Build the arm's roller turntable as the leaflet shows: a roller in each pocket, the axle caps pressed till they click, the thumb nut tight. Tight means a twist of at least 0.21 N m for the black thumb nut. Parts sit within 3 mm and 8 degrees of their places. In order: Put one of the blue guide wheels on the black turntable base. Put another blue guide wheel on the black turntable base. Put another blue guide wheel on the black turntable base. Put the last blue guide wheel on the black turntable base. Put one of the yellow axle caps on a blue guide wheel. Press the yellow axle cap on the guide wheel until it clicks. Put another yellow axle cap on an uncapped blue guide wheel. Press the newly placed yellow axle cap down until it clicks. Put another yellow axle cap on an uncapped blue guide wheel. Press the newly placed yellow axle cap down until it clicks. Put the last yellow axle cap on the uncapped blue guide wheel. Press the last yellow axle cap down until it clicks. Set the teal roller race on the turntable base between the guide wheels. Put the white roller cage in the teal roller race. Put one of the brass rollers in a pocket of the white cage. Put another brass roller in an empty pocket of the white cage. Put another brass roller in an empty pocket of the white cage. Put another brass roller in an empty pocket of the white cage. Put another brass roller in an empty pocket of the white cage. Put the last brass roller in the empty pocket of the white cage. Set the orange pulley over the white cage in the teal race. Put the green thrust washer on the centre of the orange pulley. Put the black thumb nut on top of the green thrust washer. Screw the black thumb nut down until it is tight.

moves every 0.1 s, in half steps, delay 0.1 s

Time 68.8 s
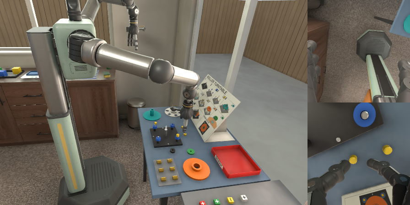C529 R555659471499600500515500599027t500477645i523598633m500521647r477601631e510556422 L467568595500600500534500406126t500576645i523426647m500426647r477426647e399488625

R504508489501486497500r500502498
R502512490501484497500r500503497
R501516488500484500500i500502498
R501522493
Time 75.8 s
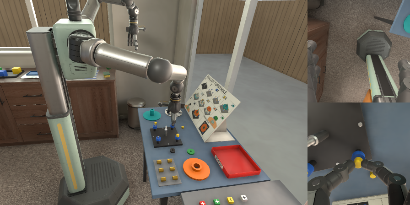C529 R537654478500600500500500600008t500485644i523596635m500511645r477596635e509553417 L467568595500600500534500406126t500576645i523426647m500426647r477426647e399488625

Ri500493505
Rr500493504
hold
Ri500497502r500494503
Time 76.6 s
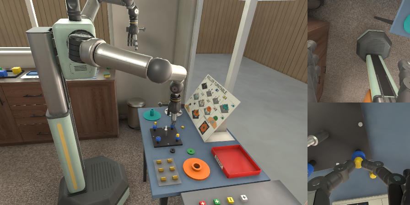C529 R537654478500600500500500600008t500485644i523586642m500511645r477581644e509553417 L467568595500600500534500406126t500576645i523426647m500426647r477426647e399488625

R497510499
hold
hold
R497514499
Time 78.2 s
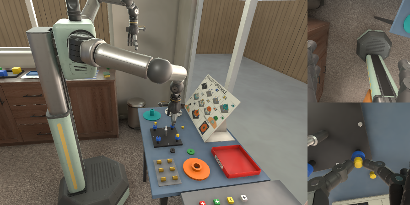C529 R537654478500600500500500600014t500482644i523586642m500514646r477578645e509554417 L467568595500600500534500406126t500576645i523426647m500426647r477426647e399488625

Rt500498499
hold
Rt500500501i500516487m500500501r500524484
Rt500502501m500497501
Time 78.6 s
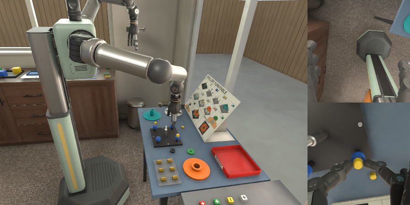C529 R537655478500600500500500600017t500481644i523589640m500516646r477582643e509554417 L467568595500600500534500406126t500576645i523426647m500426647r477426647e399488625

R497498499i500514489
Rt500504500m500495500
Rt500505500
Rt500504499i500499501m500493497r500500501
Rt500509496i500494505m500485493r500496503
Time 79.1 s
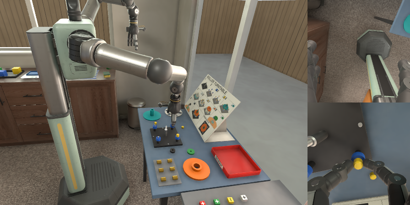C529 R537655478500600500500500600013t500483645i523603629m500514647r477602629e509554417 L467568595500600500534500406126t500576645i523426647m500426647r477426647e399488625

R498496501t500513494m500479489r500494505
R497494499i500494505r500494505
Rt500513495i500494505m500478490r500494505
Ri500494505r500493505
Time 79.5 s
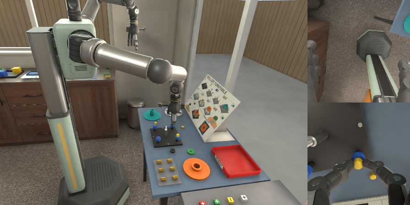C529 R537655478500600500500500600011t500484645i523597634m500513647r477597634e509554417 L467568595500600500534500406126t500576645i523426647m500426647r477426647e399488625

Ri500493505r500493505
Ri500494504r500493504
Ri500497502r500493504
Rt500510496i500498501m500483493r500496503
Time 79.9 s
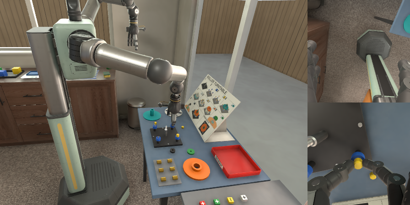C529 R537654478500600500500500600011t500484645i523589640m500512647r477588640e509554417 L467568595500600500534500406126t500576645i523426647m500426647r477426647e399488625

R499496498t500503499i500501500m500494498r500502499
R499498498t500499500i500502499m500501500r500504497
hold
Rt500499500
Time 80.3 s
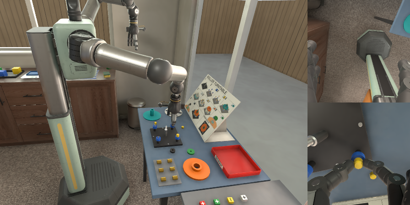C529 R537654478500600500500500600013t500483645i523590639m500514647r477588640e509554417 L467568595500600500534500406126t500576645i523426647m500426647r477426647e399488625

R498500501t500499500m500500499
R500498500t500497500m500503500r500501500
R509484505500498500500t500492499i500504497m500508499r500504498
R525474510500494500500t500492500i500507494r500508495
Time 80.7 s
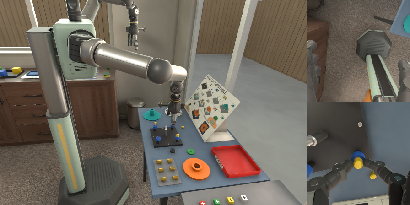C529 R537654478500600500500500600017t500481645i523591639m500516647r477591638e509553417 L467568595500600500534500406126t500576645i523426647m500426647r477426647e399488625

R549482519500488500500t500496500i500508494r500509493
R566498526500482500500i500508494m500502500r500507494
R567512528500480500500i500506495r500505496
R556522529500482500500i500504496r500504497e511504568
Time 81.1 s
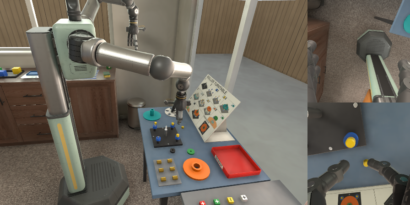C529 R549652483499600500489500599029t500476645i523598634m500522646r477599632e512553428 L467568595500600500534500406126t500576645i523426647m500426647r477426647e399488625

R530532517i500504496
R507532505
R497522499
R496506497501498497500
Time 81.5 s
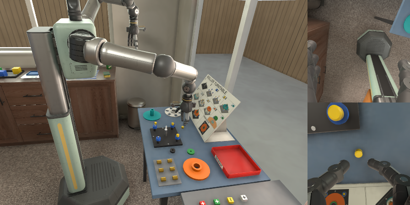C529 R555659486499600500483500599029t500476645i523602630m500522646r477603629e513555435 L467568595500600500534500406126t500576645i523426647m500426647r477426647e399488625

hold
hold
R498514501
R496530502
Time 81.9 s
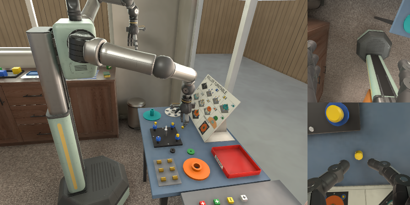C529 R555659486500600500483500598029t500476645i523602629m500522646r477603629e513556435 L467568595500600500534500406126t500576645i523426647m500426647r477426647e399488625

R496534500
R499530498
R497518499
hold
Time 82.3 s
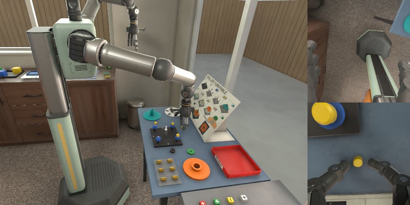C529 R555666486500600500483500598028t500476645i523602629m500522646r477603629e512559437 L467568595500600500534500406126t500576645i523426647m500426647r477426647e399488625

hold
hold
Rt500503500m500497500
R495500498t500505500m500496500
hold
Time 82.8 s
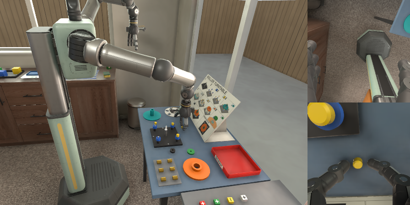C529 R555666486500600500483500598025t500477645i523602629m500520646r477603629e512559437 L467568595500600500534500406126t500576645i523426647m500426647r477426647e399488625

Rt500505500m500496500
Rt500505500m500496500
Rt500505500m500496500
Rt500505500m500496500
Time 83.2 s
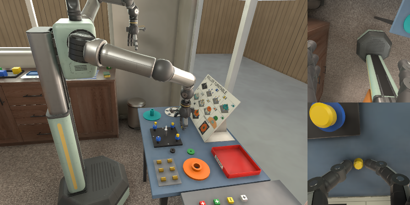C529 R555666486500600500483500598017t500481645i523602629m500516646r477603629e512559436 L467568595500600500534500406126t500576645i523426647m500426647r477426647e399488625

Rt500505500m500496500
R498496501t500505500m500496500
R497488499t500502499i500500501m500497499
R493464495500498500500t500505498i500497503m500492497r500497502
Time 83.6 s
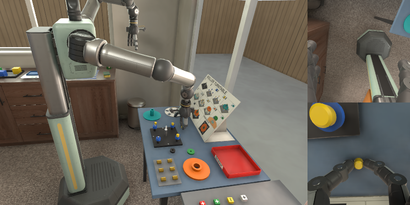C529 R555666486500600500483500598013t500484645i523603629m500514647r477603629e512559436 L467568595500600500534500406126t500576645i523426647m500426647r477426647e399488625

R484440485500494500500t500505497i500494505m500490495r500493506
R466432465500484500500t500507498i500494505m500489496
R445436446500474500500t500507498i500494505r500494505
R432448433501468502500i500494505r500494505e479462410
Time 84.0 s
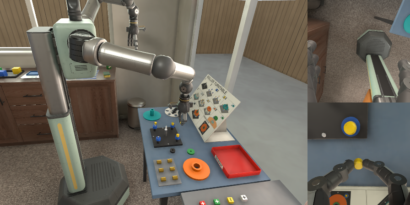C529 R547652479501600500471500596011t500484645i523597634m500513646r477596635e511551422 L467568595500600500534500406126t500576645i523426647m500426647r477426647e399488625

R428460428501466502500i500493505r500493505e470466410
R426466425500464500500i500493505
R424470426498462501500i500493504
R425472427499462503500i500494504
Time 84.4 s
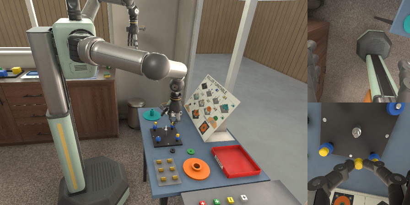C529 R532645463501600500446500584011t500485645i523589640m500513647r477587641e502545402 L467568595500600500534500406126t500576645i523426647m500426647r477426647e399488625

R425474427501464502500
R428496428500466500500i500495503
R436520436498470501500i500498501
R459540460499480503500
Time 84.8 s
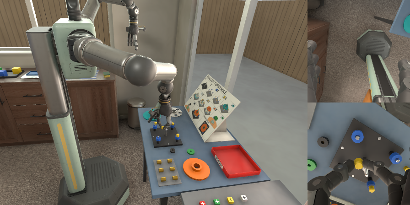C529 R516644448501600500426500568011t500485645i523583643m500513647r477586642e490545386 L467568595500600500534500406126t500576645i523426647m500426647r477426647e399488625

R481550483
R495532498500498500500i500499500
hold
R497498499i500498501
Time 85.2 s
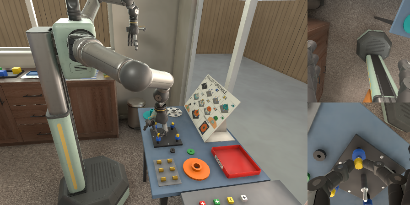C529 R514651446500600500424500565011t500485645i523582643m500513647r477586642e489547385 L468568595499600500534500406126t500576645i523426647m500426647r477426647e400488625

Ri500497501
hold
R498502501
R498504501i500498501
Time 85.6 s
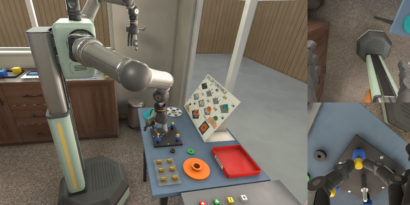C529 R514651446500600500424500565011t500485645i523579644m500513647r477586642e489547385 L467568595500600500534500406126t500576645i523426647m500426647r477426647e400488625

R496504500
R495504498
R496504500
R497504499
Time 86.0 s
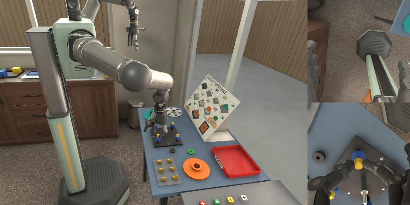C529 R514653446500600500424500565011t500485645i523578645m500513647r477586642e489548385 L467568595500600500534500406126t500576645i523426647m500426647r477426647e400488625

R500506500e507494505
R500506500e507494505
R498506501e504502505
R496506500
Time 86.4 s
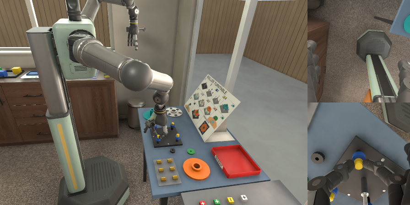C529 R514654446500600500424500565011t500485645i523578645m500513647r477586642e490547385 L467568595500600500534500406126t500576645i523426647m500426647r477426647e399488625

hold
hold
Rt500505498m500492497r500502499
Rt500502499m500497499r500501500
Rt500499500m500501500
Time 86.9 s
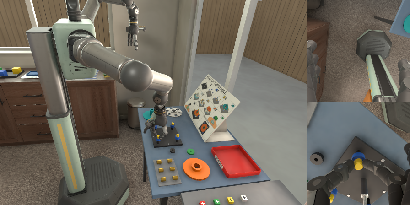C529 R514654446500600500424500565011t500484645i523578645m500513646r477586642e490548385 L467568595500600500534500406126t500576645i523426647m500426647r477426647e399488625

hold
R497496499t500499500m500501500
R497492499t500499500m500501500
R498492501t500497500i500502499m500503500r500502499
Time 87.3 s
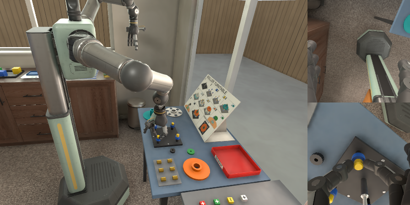C529 R514654446500600500424500565014t500483645i523578645m500515647r477585642e489547385 L467568595500600500534500406126t500576645i523426647m500426647r477426647e399488625

hold
Ri500509495r500507495
Ri500514492r500510493
Rt500503500i500522485m500498500r500515488
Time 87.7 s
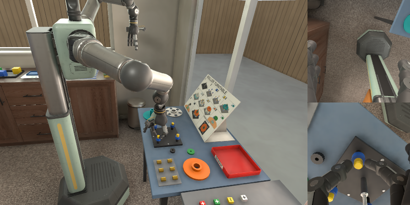C529 R514654446500600500424500565019t500480645i523583643m500517647r477589640e489547385 L467568595500600500534500406126t500576645i523426647m500426647r477426647e399488625

Rt500506500m500495500
R498498501500498500500m500495500
Rt500506500m500495500
R498498501500500500500t500502499m500498499
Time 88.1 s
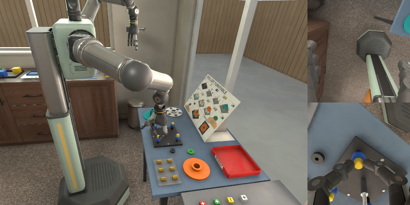C529 R514654446500600500423500564013t500484646i523602630m500514647r477598633e489547385 L467568595500600500534500406126t500576645i523426647m500426647r477426647e399488625

R497498499500502500500t500508496i500498502m500488495r500503497
Rt500515493i500495504m500478489r500499500
R498500501t500519491i500494505m500472485r500496503
R498504501i500494505r500495504
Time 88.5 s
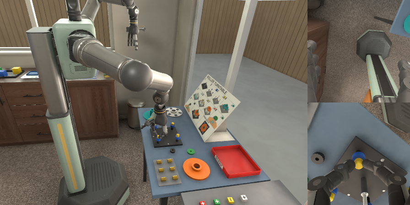C529 R514653446500600500424500565008t500486645i523599632m500512646r477596635e489547385 L467568595500600500534500406126t500576645i523426647m500426647r477426647e399488625

R498506501t500517492i500494505m500476487r500497502
R498508501t500513495i500493505m500482492r500499501
Rt500509497i500493504m500488496r500501499
Rt500507498i500495503m500490497r500501499
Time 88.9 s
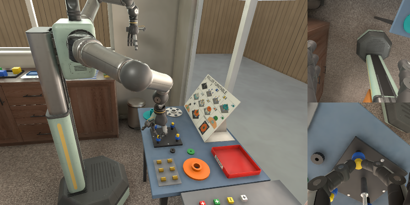C529 R514654446500600500424500565008t500486645i523592637m500512646r477591638e490548385 L467568595500600500534500406126t500576645i523426647m500426647r477426647e400488625

Rt500508497i500497502m500488496r500502499
Rt500509496i500499501m500486494r500500499
hold
R498508501t500511495m500484493r500498501
Rt500512495i500499501m500483493r500496503
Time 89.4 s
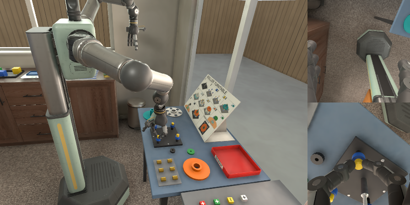C529 R514654446500600500424500565009t500485644i523588640m500512646r477591638e490548385 L467568595500600500534500406126t500576645i523426647m500426647r477426647e400488625

R498508501t500513495i500498501m500482492r500495503
hold
Rt500514494i500498501m500480491r500496502
Rt500515494i500497501m500479490r500497502
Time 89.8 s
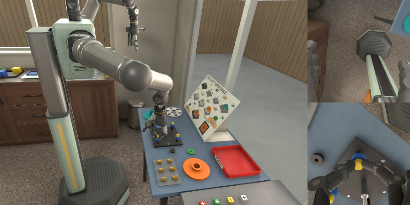C529 R514654446500600500424500565009t500486644i523584642m500512646r477585642e490548385 L467568595500600500534500406126t500576645i523426647m500426647r477426647e400488625

Rt500512496i500498501m500483493r500498501
R498500501t500504499i500500501m500494498r500501500
R498496501500498500500t500499500i500502499m500501500r500502499
R498496501
R498498501500500500500t500499500m500501500
R498502501500502500500t500499500
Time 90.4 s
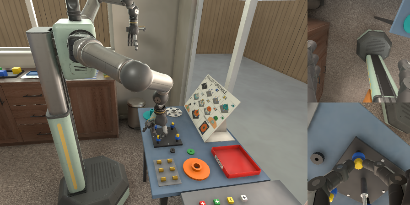C529 R514654446500600500423500564012t500484645i523585642m500514646r477586641e490548385 L467568595500600500534500406126t500576645i523426647m500426647r477426647e400488625

R498504501t500497500m500503500
hold
Rt500497499
Rt500499500i500502499r500502499
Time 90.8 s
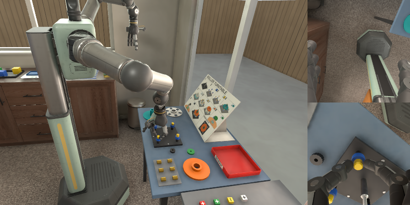C529 R514655446500600500424500565018t500481644i523586641m500517646r477586641e490548386 L467568595500600500534500406126t500576645i523426647m500426647r477426647e399488625

Ri500509494m500501500r500509494
Ri500517488m500499500r500516488
Rt500504500m500496500
Ri500509493
Rt500504500m500496500
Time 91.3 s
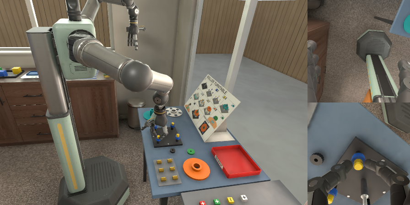C529 R514655446500600500424500565015t500482645i523601630m500515646r477600631e490548385 L467568595500600500534500406126t500576645i523426647m500426647r477426647e399488625

Rt500499500m500496500
Rt500503499i500499500m500494498r500499501
Rt500507497i500496503m500489495r500495504
R498496501t500510496i500494505m500486494r500494505
R500494500i500494505m500487494r500494505
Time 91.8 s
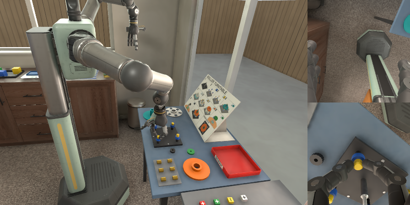C529 R514655446500600500424500565011t500484644i523600631m500512646r477600631e490548385 L467568595500600500534500406126t500576645i523426647m500426647r477426647e399488625

Rt500510496i500494505m500486494r500494505
Rt500511496i500494505m500484493r500493505
Rt500512495i500493505m500482491r500493504
Rt500512495i500493504m500481491r500493504
